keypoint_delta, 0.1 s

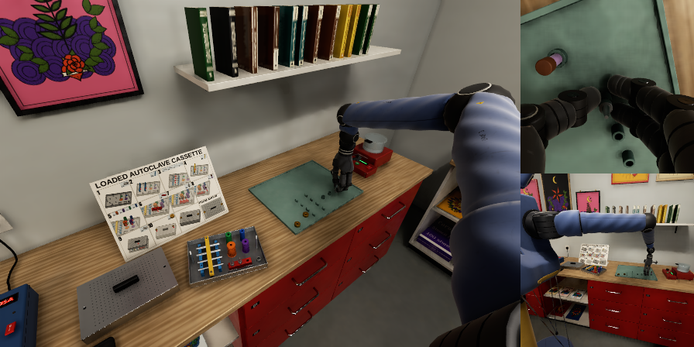R 369 718 881, 1 100 -4, 22 -5 -97, 7, tips 0 -18 177, 15 10 178, -15 14 179. Base. Camera 754, 0 59 81, 100 0 0

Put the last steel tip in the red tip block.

R499500501503500492499500507t500510496i500496497m500492498 B500500500
